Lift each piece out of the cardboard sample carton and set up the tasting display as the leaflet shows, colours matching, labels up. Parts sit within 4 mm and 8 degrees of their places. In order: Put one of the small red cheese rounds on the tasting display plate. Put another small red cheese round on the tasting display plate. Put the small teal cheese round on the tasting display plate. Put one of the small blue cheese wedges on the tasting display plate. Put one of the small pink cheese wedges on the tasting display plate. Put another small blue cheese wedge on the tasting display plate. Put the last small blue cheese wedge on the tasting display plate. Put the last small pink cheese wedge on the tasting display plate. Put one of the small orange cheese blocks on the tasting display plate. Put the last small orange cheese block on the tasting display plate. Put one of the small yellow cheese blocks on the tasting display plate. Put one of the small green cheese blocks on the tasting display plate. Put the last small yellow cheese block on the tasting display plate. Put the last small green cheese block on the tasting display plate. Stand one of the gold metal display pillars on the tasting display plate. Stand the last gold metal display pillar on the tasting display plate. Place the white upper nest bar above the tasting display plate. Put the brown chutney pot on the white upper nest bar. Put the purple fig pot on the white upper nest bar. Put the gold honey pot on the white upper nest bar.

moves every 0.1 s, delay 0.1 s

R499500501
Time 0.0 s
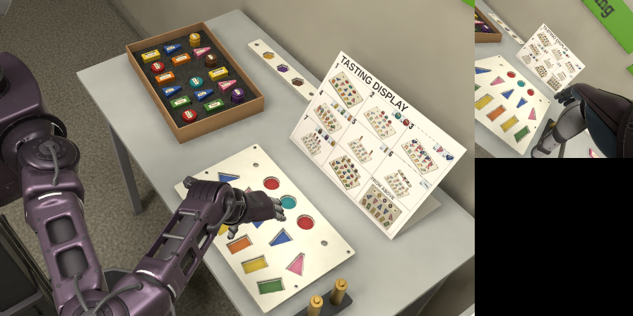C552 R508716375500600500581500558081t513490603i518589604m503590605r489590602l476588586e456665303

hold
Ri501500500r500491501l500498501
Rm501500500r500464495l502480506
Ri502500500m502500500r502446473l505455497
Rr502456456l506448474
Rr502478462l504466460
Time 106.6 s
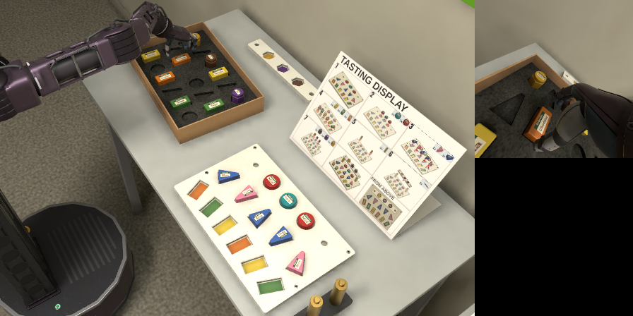C552 R453771569500600500588500548069t513499605i520581606m505581605r492534556l482533550e427704494

R499515500t500509501i500496501m500496500r500500498l500500499
R499508500t499496499i500501500m500501500r500500501l500500501
hold
Rt500494499
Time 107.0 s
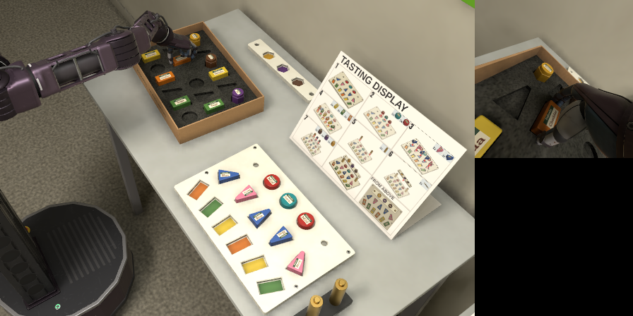C552 R453776569500600500588500548060t513505606i520578606m505578605r492534554l482533549e426707494

hold
Rt500499500
Rt500510500i500489500m500490500
R499499500t500505500i500499500m500498500
R499498500t500511500i500496500m500495499r500500498l500500498
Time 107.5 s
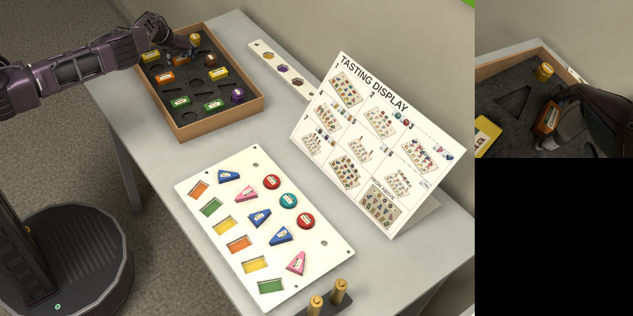C552 R453776569500600500588500548058t513504605i520574606m505575605r492534556l482533550e426707494

Rt501516499i499494500m500493499
Rt501518499i499491500m500491499r500500497l501500498
Rt501518498i499491500m500490499l501501498
R499498500t501518498m500490499r500500498
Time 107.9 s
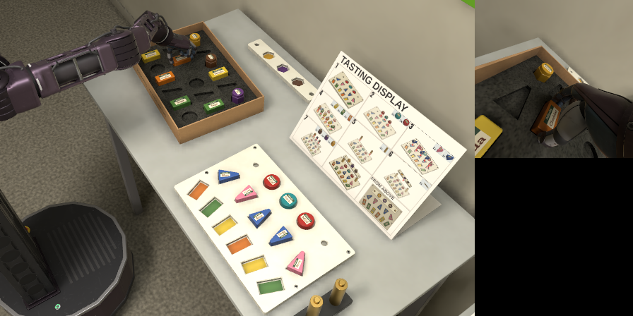C552 R453776569500600500588500548053t513507605i520573606m505573605r492534553l482533548e426707494

R499496500r500500498l500500498
R499489500r500500498l500500498
R499478500r500500498
R503469491e510476488
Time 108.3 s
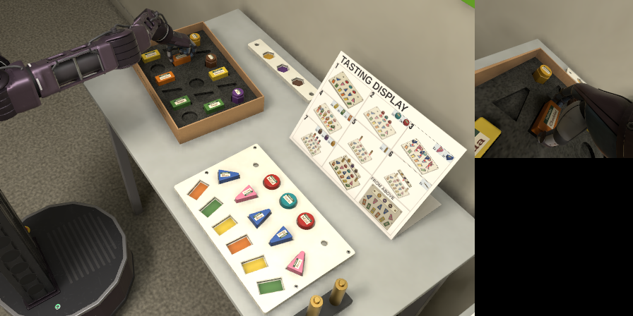C552 R453773569500600500588500548053t513507605i520573606m505573605r492534551l482533546e426706494

R510466477t500518498r500500498l500500498e517471477
R517471462e523474463
R521484452e524483455
R523494447e522489450
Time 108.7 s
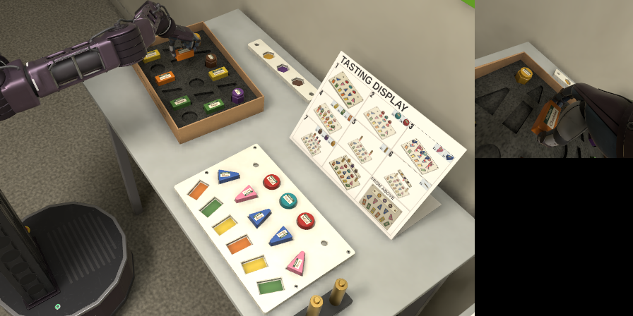C552 R459761556500600500588500548053t513507605i520573606m505573605r492533549l482533544e435694480

R523498446r500501499l500501499e518490449
R521499446e514492451
R520500446
R520500446
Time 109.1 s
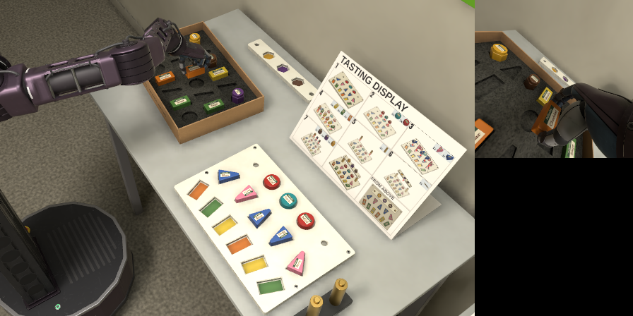C552 R468760536500600501588500548053t513507605i520573606m505573605r492534548l482534543e441691464

R520499445r499501499l500501500
R519499445e500496450
R518499446
R517499446
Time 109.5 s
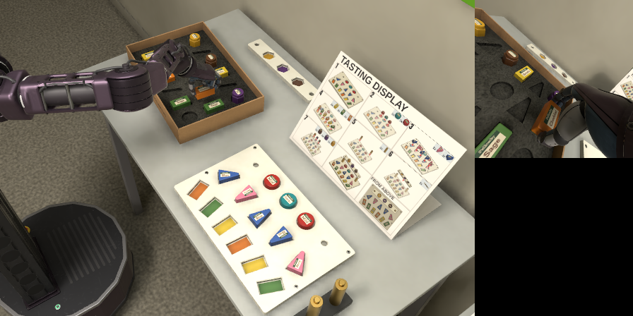C552 R476760513500600500588500548053t513507605i520573606m505573605r491535547l482535543e442691443

R517500445
R517500444e488510450
R516499445e486510454
R515499444e484504459
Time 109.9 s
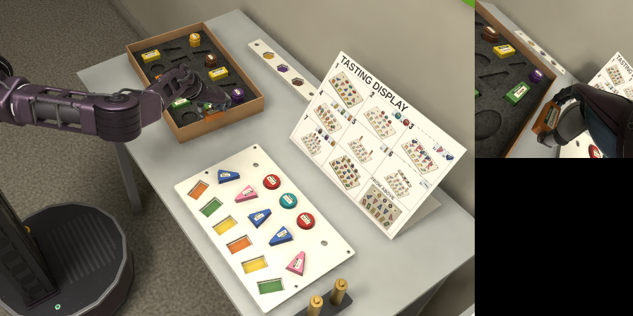C552 R484760491500600500588500548053t513507605i520573606m505573605r491535547l482535543e439692423

R514499444
R514499445500499500500
R513499444
R513499443499500500500
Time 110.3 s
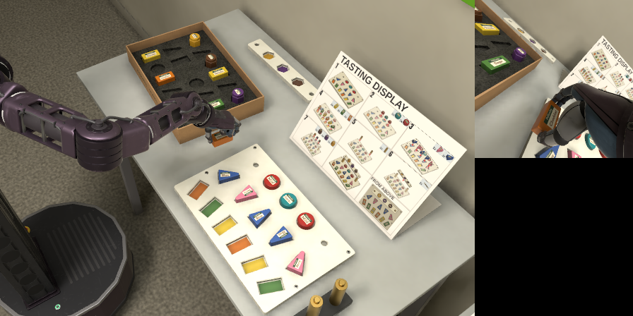C552 R490760467500600501587500549053t513507605i520573606m505573605r491535547l482535543e432695407

R512499444
R511499444
R511499443
R510499444
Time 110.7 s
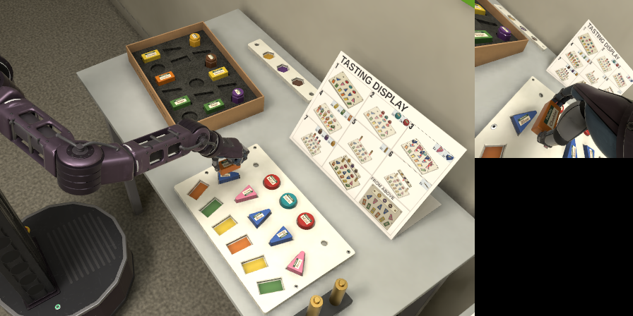C552 R496760441500600500587500548053t513507605i520573606m505573605r491535547l482535543e422699393

R509500444
R509500444
R508501443
R507507446
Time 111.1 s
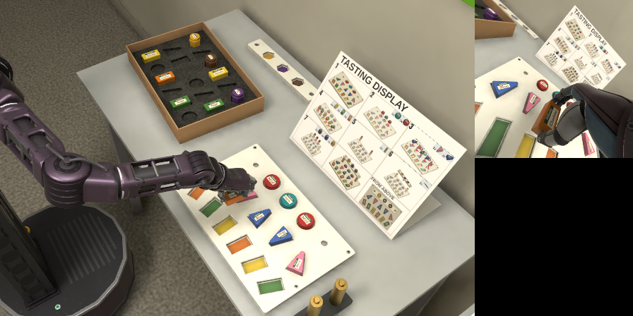C552 R500761417500600500587500548053t513507605i520573606m505573605r491535547l482535543e418701389

R506517450
R505523462
R503526478
R500522492
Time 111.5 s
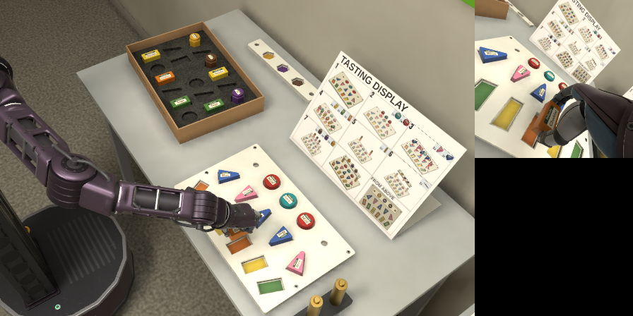C552 R502768401500600500587500549053t513507605i520573606m505573605r491535547l482535543e420702391

R499515499
R498508502
R499505501
R499504501
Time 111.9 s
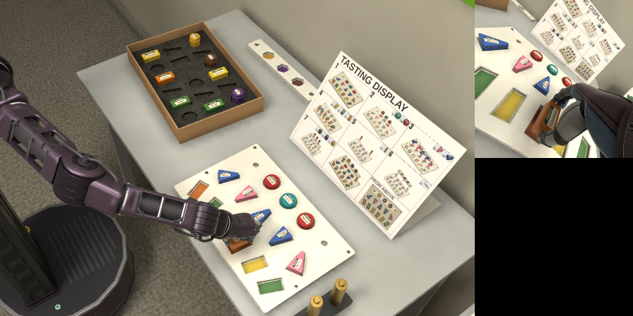C552 R502774400500600500587500549053t513507605i520573606m505573605r491535547l482535543e422705393

R499501501500499500500
hold
hold
Ri501492499r500501500
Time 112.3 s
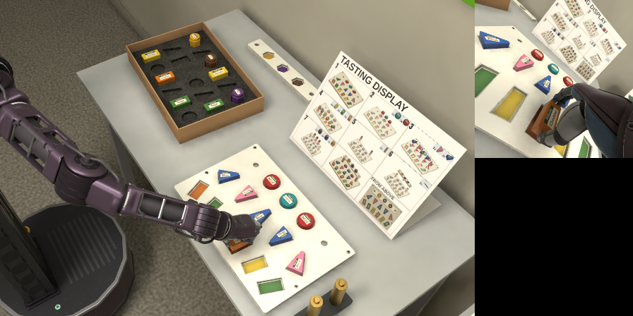C552 R503775400500600500587500549053t513507605i520573606m505573605r491535547l482535543e423705394

hold
hold
R498499502
R498498502
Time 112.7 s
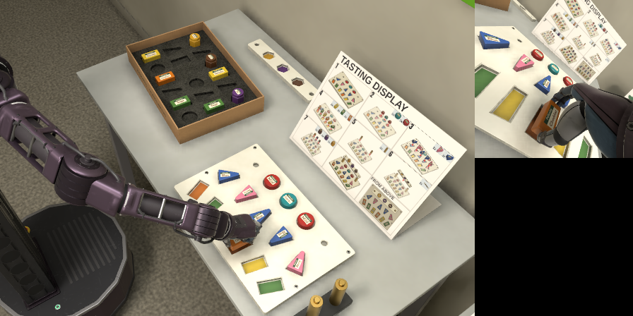C552 R503775400500600500587500549053t513507605i521573605m506573605r491536547l482535543e423705394

R499498502
hold
hold
R498499501
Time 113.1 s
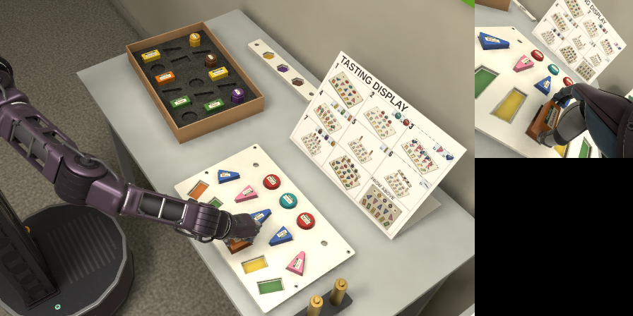C552 R503775400500600500587500549053t513507605i521573605m506573605r491536547l482535543e423705394

R498500501
R498503501498501498500
R498507501497501497500
R498509501498501497500
R498509501
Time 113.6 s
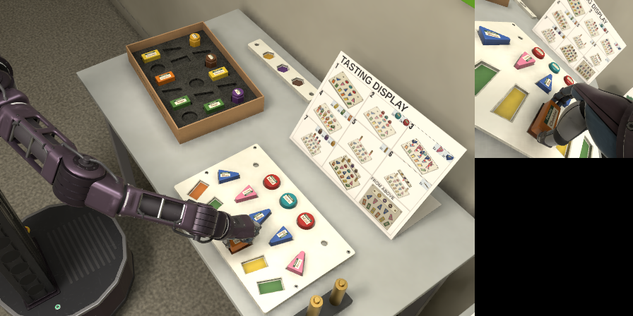C552 R502778400503600497588499548053t513507605i521573605m506573605r491536547l482535543e422706393

R498507501
R499505501t502518498i499492500m499490498
hold
hold
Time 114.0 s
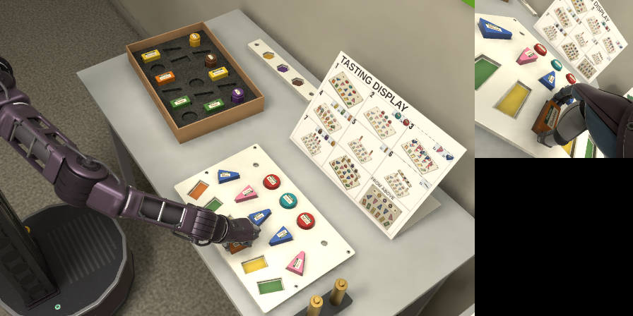C552 R502780400503600497588498548053t513507605i521573605m505573605r491536547l482535543e423707394

hold
Rt501509499i500496500m500495499
R499498501t499500500i501500500m501500500
Rt500498500i500502500m500502500
R498496501t500496500i500504500m500504500
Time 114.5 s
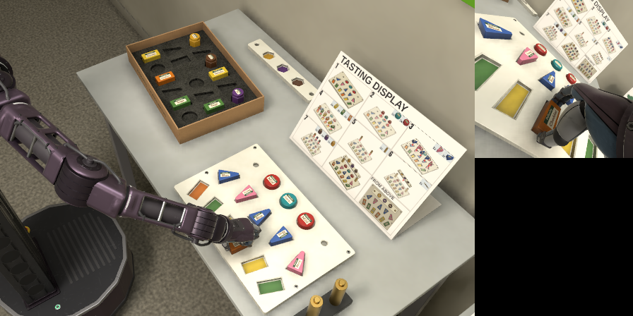C552 R502780400503600497588499548055t513506604i521573605m506573605r491536547l482535543e423707394

R498486501t500492500i499509500m499508500r500500501l500500501
R498474503i499507500m500507500r500499504l500500503
R494464512m500504500r500499503l500499503
R489460522500500501500r500499505l501498505
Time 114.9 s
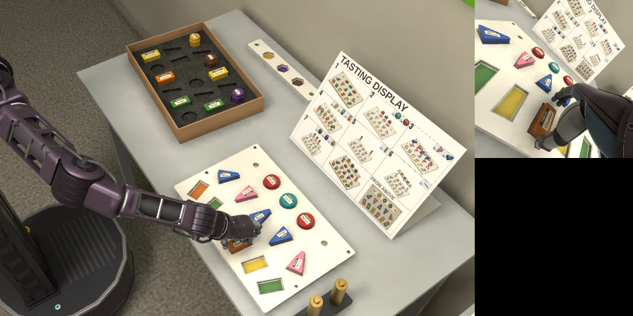C552 R502774400503600497588498548071t513498605i520582605m505581605r491535549l481535545e419703390

R484467535i500499500r500500503l500499503
R481480545
R479491550r500500502l500500501
R479497553
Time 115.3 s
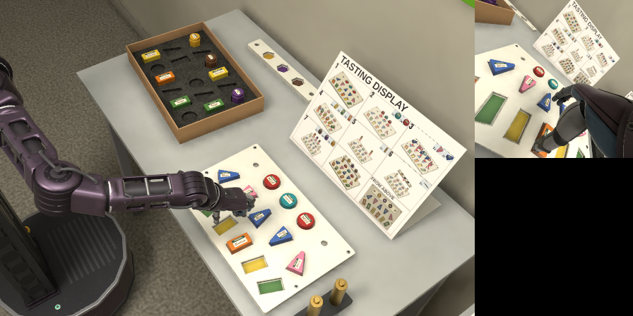C552 R497763413503600497588499548071t513497604i520581605m505581605r491535553l481534548e414702385

R478499553
R478500553501500501500l501500501
R478500552r500499501
R478500552
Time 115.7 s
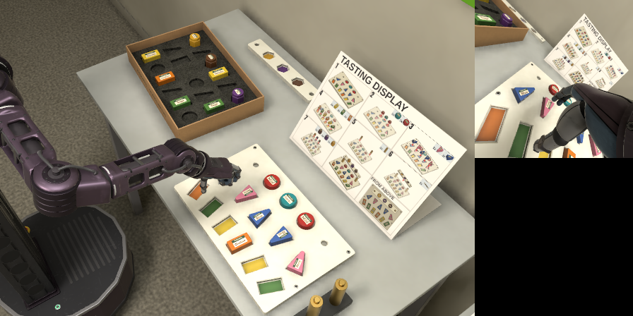C552 R488762434502600497588499548071t513497604i520581605m505581605r491535554l482533549e414702386

R478500552l500499501
R478500552
R478500553501500500500
R478500552
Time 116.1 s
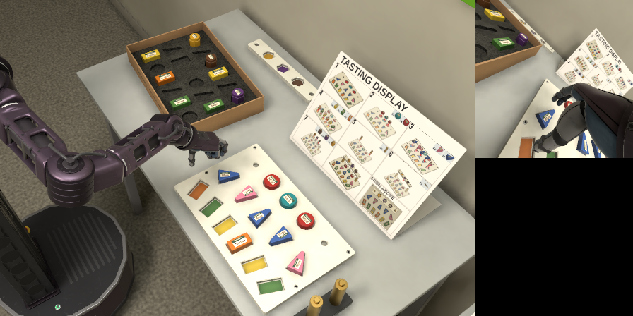C552 R479762455502600498588499548071t513497604i520581605m505581605r491534555l482533550e420701391

R478499552501500501500e524496528
R478499551
R479499551
R478500552
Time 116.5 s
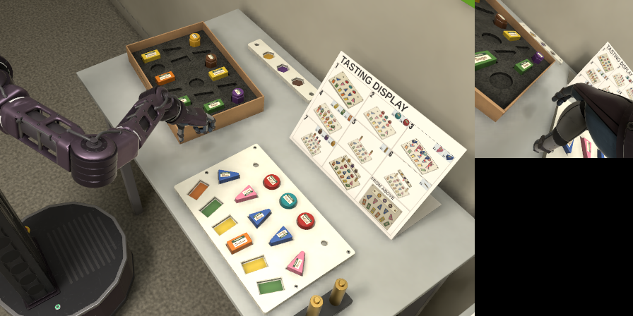C552 R470762477502600498588499548071t513497604i520581605m505581605r491534555l482533550e430700403

R478500552
R478500552e519499546
R478500551501500500500
R478499551
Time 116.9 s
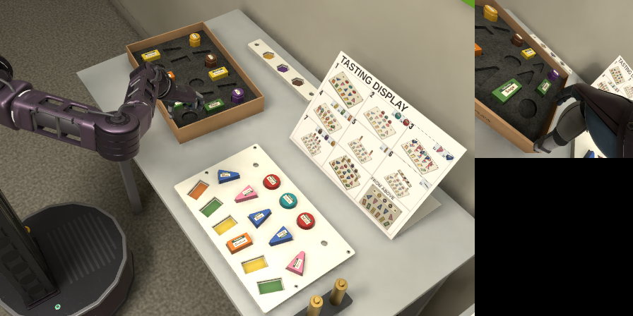C552 R462762498501600499588500548071t513497604i520581605m505581605r491534555l482533550e439701421

R478499552
R477500552500500501500e506496554
R477500552e502489558
R478499551
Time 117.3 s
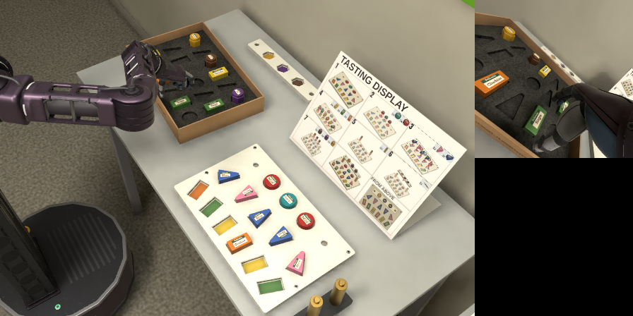C552 R453762519500600499588500548071t513497604i520581605m505581605r491534555l482533550e443701443

R478500550501500500500
R479503547
R484508536
R489512524
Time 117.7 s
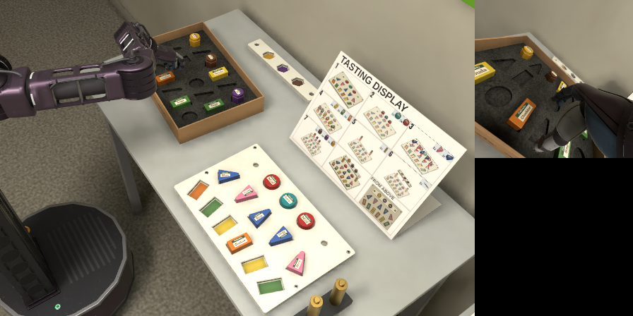C552 R444763542500600499588500548071t513497604i520581605m505581605r491534555l482533550e440702468

R494511512
R497508504
hold
hold
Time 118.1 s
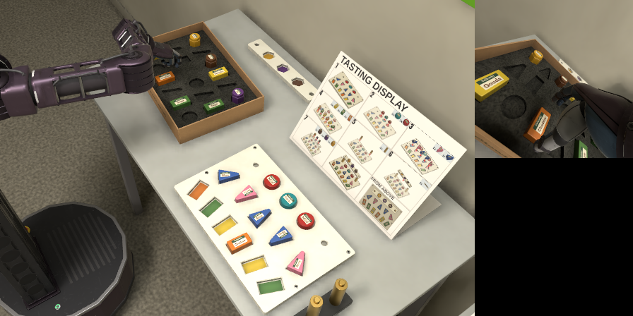C552 R442767547500600500588500548071t513497604i520581605m505581605r491534555l482533550e439705471

hold
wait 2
R499500499
hold
hold
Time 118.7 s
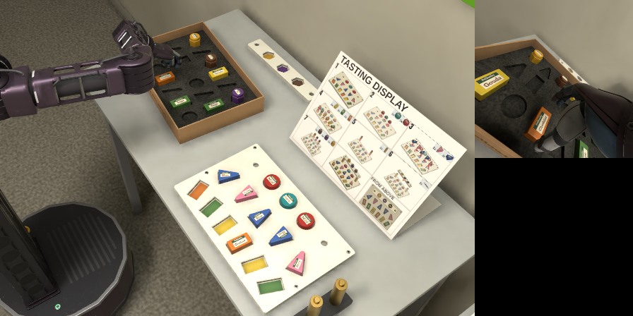C552 R442768546500600500588500548071t513497604i520581605m505581605r491534555l482533550e439705471

R498500500
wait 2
R498510500t500501500i500499500m500499500e499500503
R498521500t500506501i500497500m500496500l500500499e498502505
R499522501t500501500i500499500m500499500l501500500e498504504
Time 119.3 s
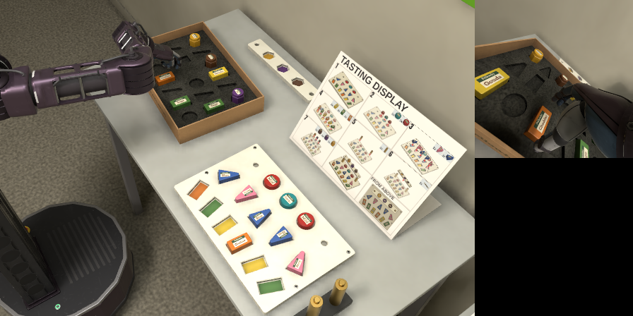C552 R442771546500600500588500548070t513497605i520580605m505581605r491534555l482533550e438706472

R499515501t500508501i500496501m500496501r500500499l501500499
R499508500t500499499i500501500m500501500r500501500l501500500
Rr500500501
Rr500500501
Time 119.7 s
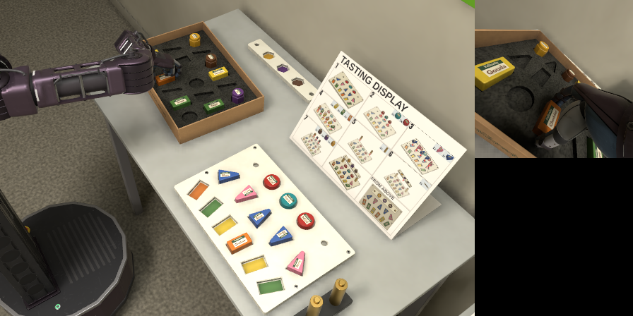C552 R442776546500600500588500548062t513503605i520577606m505578605r492534555l482533550e438708473

Rm500501500
hold
Rt500507500i500489500m500489500
R499498500
Rt500507500i500496500m500495500
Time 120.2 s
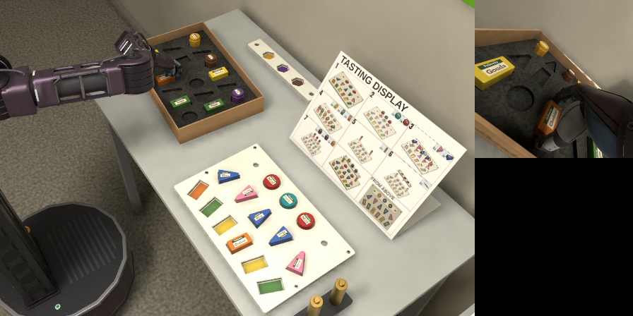C552 R442776546500600500588500548060t513502604i520574606m505575605r492534556l483533550e438708473

Rt500502500i500501500
Rt500510501i500498500m500497500r500500499
Rt500515500i499492500m500492499r500500497l500500498
R498498500t501520498i499489499m500489498
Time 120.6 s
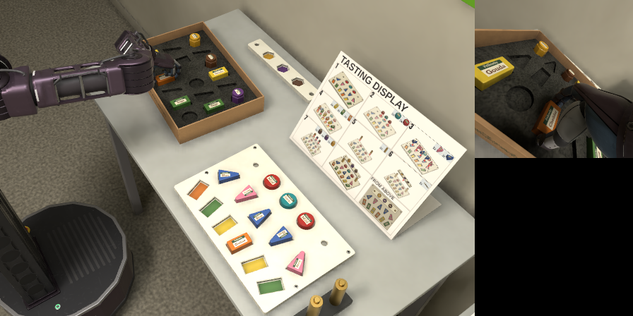C552 R442776546500600500588500548056t513505604i520573605m505573605r492534556l483533550e438707473

R498496500t501519498
R499489500r500500498l501500498
R499479500r500500498e502483498
R501470493500499500500r500500498l501500498e504471493
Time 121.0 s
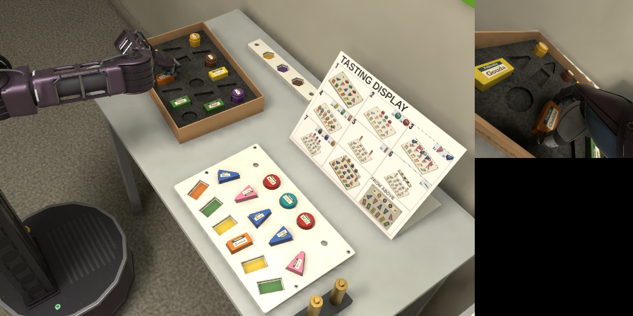C552 R442773546500600500588500548053t513506604i520571605m505571605r492534552l483533547e438704472

R505466480500497500500
R509471466500495500500r500500498l500500498e510474462
R513483454499494500500e510482449
R514493449499494500500e507492444
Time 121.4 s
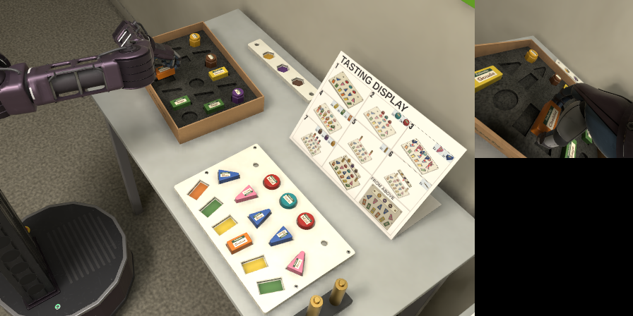C552 R444762539500600500586500551053t513506604i520571605m505571605r492533551l483533546e441695464

R515497447500493500500r500501498l500501499e504502437
R515499447500493500500e499503437
R515500447500493500500e493500440
R515501447499494500500
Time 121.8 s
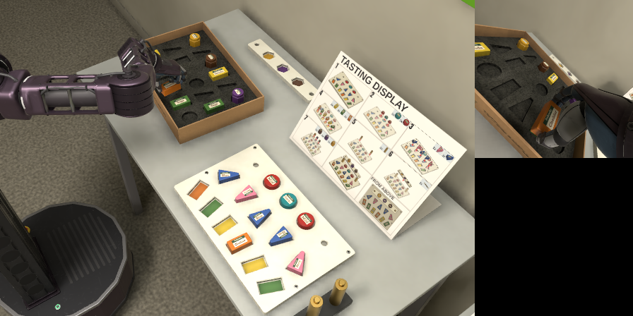C552 R451760517500600500581499559053t513506604i520571605m505571605r492534549l482533544e443694439

R515499447499494500500
R515499448499493500500
R515499448500493500500e476503447
R515499448500494500500e473502451
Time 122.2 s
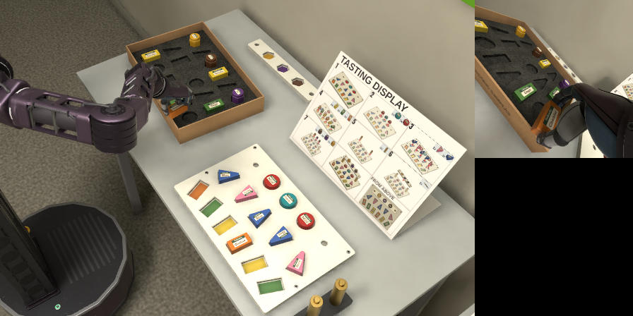C552 R458760492501600500574500568053t513506604i520571605m505571605r492534548l482534544e434695410

R516500448500494500500
R516500448499493500500r500501499l500501499
R516499447499493500500
R515500448500494500500
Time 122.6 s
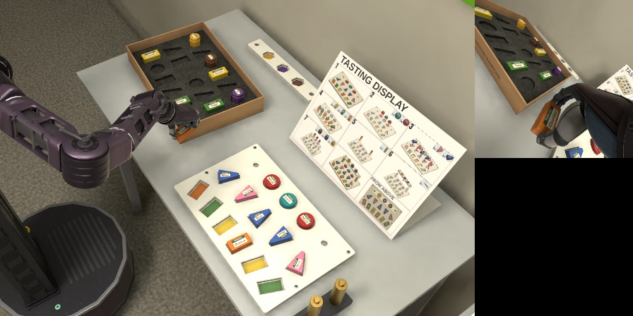C552 R464760473500600500568500573053t513506604i520571605m505571605r492534548l482534544e425697396

R516502448500494500500
R515508450499493500500
R514518455499493500500r499501499
R510525466499494500500
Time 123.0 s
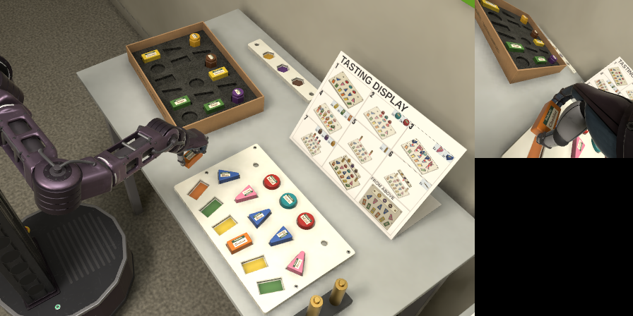C552 R472763449500600500560500580053t513506604i520571605m505571605r492535547l482535543e413702384

R506527481499495499500
R502522493
R500514499
R499508501
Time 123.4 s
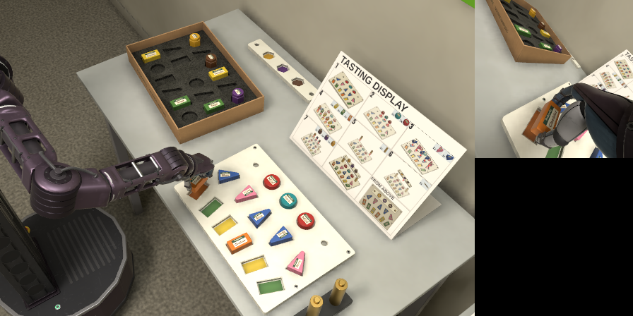C552 R474772441500600500556500583053t513506604i520571605m505571605r491536547l482535543e413702385

R499506501
R499504501
hold
R499500501500499500500
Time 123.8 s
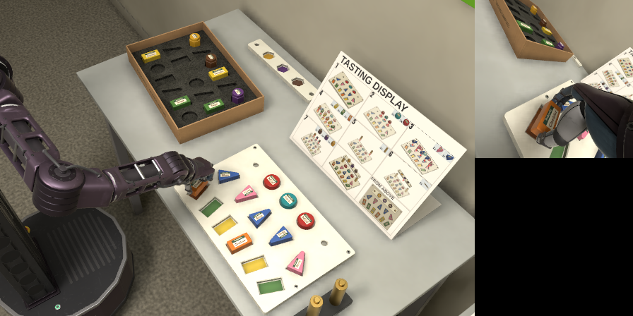C552 R474775441501600500556500583053t513506604i520571605m505571605r491536547l482535543e414702386

hold
R499499501500500500500
hold
hold
